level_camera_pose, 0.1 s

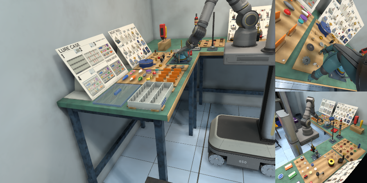R 246 384 1214, 0 100 1, -73 0 68, 81, tips 13 -9 103, 20 86 105, 5 88 105. Base. Camera 1223, -5 42 91, 99 11 0
R562596553500600501427500568081t500500500i500500500m500500500 B500500500

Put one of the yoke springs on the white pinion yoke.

R562597554500600501427500568058t500516501i500490500m500488500
